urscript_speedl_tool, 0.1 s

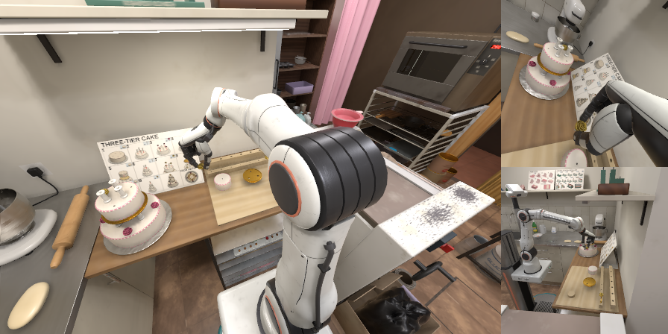R -211 454 528, 1 100 1, -97 1 24, 12, tips 22 42 176, 22 86 178, 10 64 89, -14 60 80, -31 59 72. Base. Camera 1599, 0 66 75, 100 0 0

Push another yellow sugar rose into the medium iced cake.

speedl(in_tool([0.188, 0.143, -0.045, 0.00, 0.00, -0.40]), a=5)
rq_move(255)
set_thumb([0.000, 0.000, 0.000])
set_index([0.000, 0.000, 0.000])
set_middle([0.000, 0.000, 0.000])
set_ring([0.000, 0.000, 0.000])
set_little([0.000, 0.000, 0.000])
set_base([0.000, 0.000, 0.00])
